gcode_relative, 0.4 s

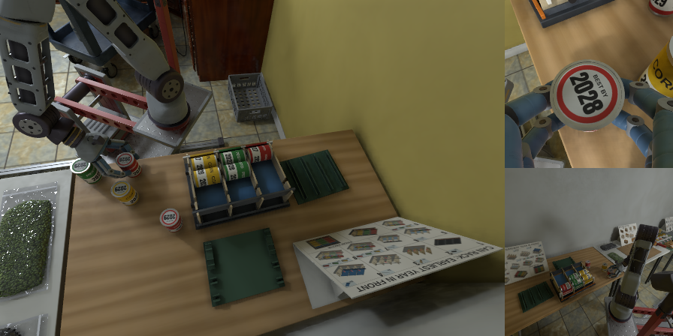R 359 -309 847, 70 12 -71, 16 -99 -1, 41, tips 19 -29 146, 18 28 146, -18 30 146, -18 -30 146. Base. Camera 791 -529 1561, -6 47 -88, 93 34 12

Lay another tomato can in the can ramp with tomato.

G91 G1 X-0.1 Y-1.1 Z8.0 A0.0 B0.0 C0.0 S26.6
M100 (thumb) -0.3 -8.9 2.6
M100 (index) 0.0 12.1 5.2
M100 (middle) 0.0 11.8 5.9
M100 (ring) 0.0 -11.6 5.3
